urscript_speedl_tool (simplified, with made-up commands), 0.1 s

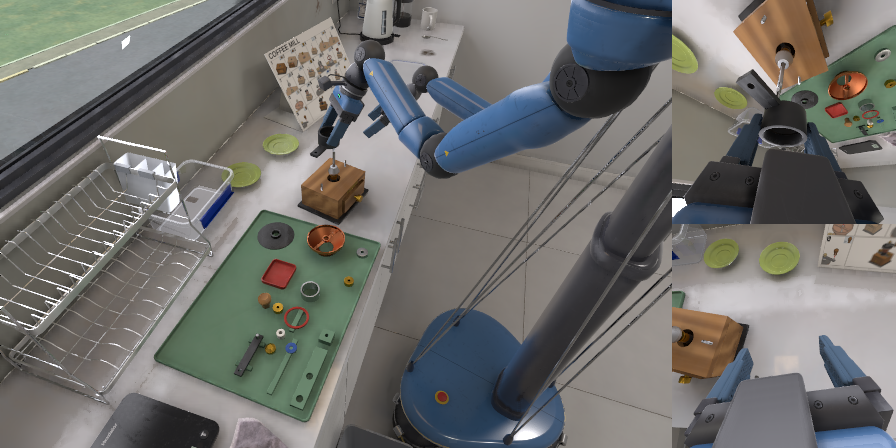R 119 735 1172, -64 75 13, 20 0 98, 94. L -13 635 960, -44 89 -15, 30 -1 -95, 60. Base. Camera 1737, 1 71 70, 100 -1 0

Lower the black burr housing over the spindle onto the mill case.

right: speedl(in_tool([0.000, 0.000, 0.000, 0.00, 0.00, 0.00]), a=5)
right: rq_move(0)
left: speedl(in_tool([0.074, -0.046, 0.018, 0.04, 0.01, 0.02]), a=5)
left: rq_move(120)
set_base([0.000, 0.000, 0.00])
